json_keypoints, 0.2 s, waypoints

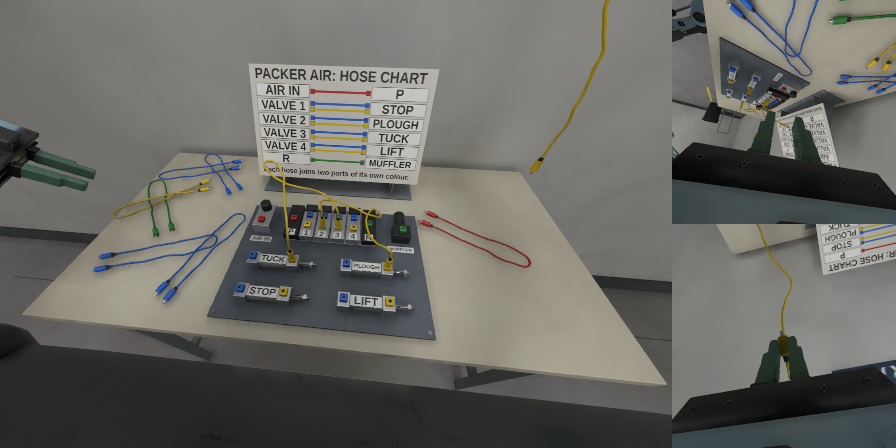R 595 -391 662, 76 3 -65, -4 100 0, 13. L 469 516 253, 25 -70 -67, 94 34 0, 25. Base. Head 5 50. Camera 175 7 522, 64 6 -76, 9 -100 0
{"right": {"points": [503.0, -394.3, 739.6, 595.3, -406.8, 662.2, 594.0, -374.3, 662.2]}, "left": {"points": [439.1, 599.9, 332.9, 490.4, 523.5, 252.6, 447.8, 508.3, 252.5]}, "base": [0.0, 0.0, 0.000], "head": [0.094, 0.870]}

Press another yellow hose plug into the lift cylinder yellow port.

{"right": {"points": [502.9, -394.2, 739.7, 595.0, -400.6, 662.4, 594.2, -380.5, 662.4]}, "left": {"points": [439.0, 599.9, 332.6, 490.3, 523.6, 252.4, 447.7, 508.4, 252.3]}}
